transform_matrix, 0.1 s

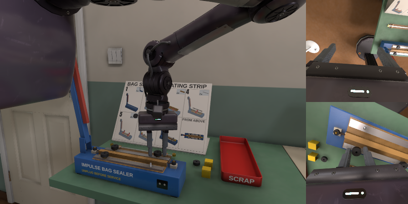R 390 -174 87, 0 0 -100, -41 91 0, 32. L 494 289 347, 0 0 -100, 0 -100 0, 110. Base. Camera -130 -348 341, 92 33 -18, 34 -94 0
right matrix: -0.914 -0.406 -0.002 0.390 -0.406 0.914 0.000 -0.174 0.002 0.001 -1.000 0.087; gripper: 0.032
left matrix: 1.000 0.000 -0.002 0.494 0.000 -1.000 -0.001 0.289 -0.002 0.001 -1.000 0.347; gripper: 0.110
base: 0.000 0.000 0.000

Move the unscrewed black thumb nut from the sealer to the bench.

right matrix: -1.000 0.027 -0.003 0.389 0.027 1.000 0.001 -0.174 0.003 0.001 -1.000 0.087
left matrix: 1.000 0.000 -0.001 0.494 0.000 -1.000 0.000 0.289 -0.001 0.000 -1.000 0.347
